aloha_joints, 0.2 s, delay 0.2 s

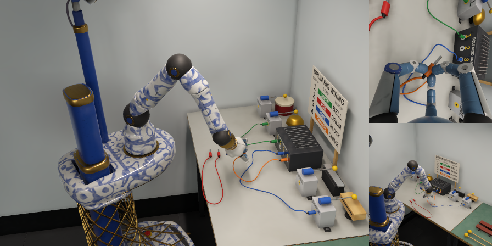R joints 59 36 6 123 -104 -38 97, 437 -246 94, 62 24 -75, 65 -70 31, 11, tips 0 -14 132, 9 6 131, -12 9 133. Torso joints 536. Base. Camera -485 -1413 1188, 41 75 -53, 86 -51 -6
[1.037, 0.620, 0.108, 2.142, -1.808, -0.655, 1.690, 0.08, 0.000, -0.014, 0.132, 0.009, 0.006, 0.131, -0.012, 0.009, 0.133, 0.536, 0.000, 0.000, 0.000]

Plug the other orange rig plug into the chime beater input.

[1.098, 0.648, 0.086, 2.120, -1.579, -0.587, 1.662, 0.05, 0.000, -0.013, 0.132, 0.009, 0.006, 0.131, -0.010, 0.007, 0.132, 0.536, 0.000, 0.000, 0.000]
